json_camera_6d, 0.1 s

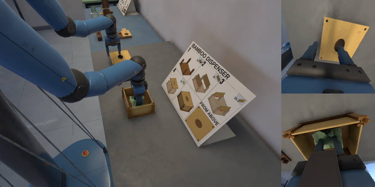R -15 37 869, 0 72 69, 27 66 -70, 36. L -187 -281 1167, 0 73 69, 96 -20 21, 68. Base. Camera 657, 0 -72 -69
{"right": {"position": [-0.015, 0.037, 0.869], "rotation": [0.964, -0.181, 0.195, 0.266, 0.665, -0.698], "gripper": 0.036}, "left": {"position": [-0.187, -0.281, 1.167], "rotation": [-0.294, -0.658, 0.693, 0.956, -0.202, 0.214], "gripper": 0.068}, "base": [0.000, 0.000, 0.000]}

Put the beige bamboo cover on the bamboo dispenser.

{"right": {"position": [-0.015, 0.027, 0.860], "rotation": [0.964, -0.181, 0.195, 0.266, 0.665, -0.698], "gripper": 0.036}, "left": {"position": [-0.186, -0.274, 1.173], "rotation": [-0.294, -0.658, 0.693, 0.956, -0.202, 0.214], "gripper": 0.068}, "base": [0.000, 0.000, 0.000]}
